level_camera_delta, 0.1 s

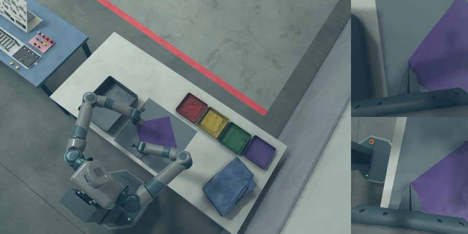R -145 2163 456, 1 100 2, 51 -2 86, 2. L -206 2162 704, 2 100 -1, 86 -2 -51, 2. Base. Camera 2976, 5 94 34, 100 -5 0

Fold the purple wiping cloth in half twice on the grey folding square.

R502503502499500501498 L502503499499500500501
